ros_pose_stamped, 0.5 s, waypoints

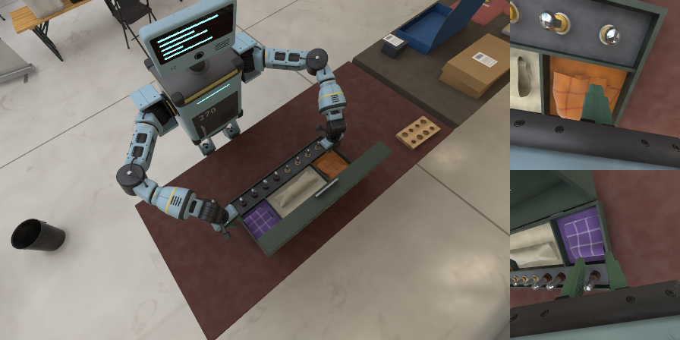R 578 -242 997, 17 30 -94, 0 -95 -31, 30. L 537 375 894, 2 0 -100, 2 100 0, 0. Base. Camera 896 -270 2036, -41 21 -89, 60 79 -9
right_pose: {position: {x: 0.5779, y: -0.2416, z: 0.9974}, orientation: {x: -0.984, y: 0.015, z: -0.084, w: 0.155}}
right_gripper: {position: 0.0297}
left_pose: {position: {x: 0.5370, y: 0.3747, z: 0.8937}, orientation: {x: 0.011, y: 1.000, z: -0.002, w: 0.012}}
left_gripper: {position: 0.0000}
base: {forward: 0.0000, left: 0.0000, turn_left: 0.000}

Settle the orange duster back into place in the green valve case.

right_pose: {position: {x: 0.5779, y: -0.2416, z: 0.9968}, orientation: {x: -0.984, y: 0.015, z: -0.084, w: 0.157}}
left_pose: {position: {x: 0.5412, y: 0.3799, z: 0.8628}, orientation: {x: 0.000, y: 1.000, z: 0.000, w: -0.002}}
left_gripper: {position: 0.0001}
base: {forward: -0.0001, left: -0.0001, turn_left: 0.000}
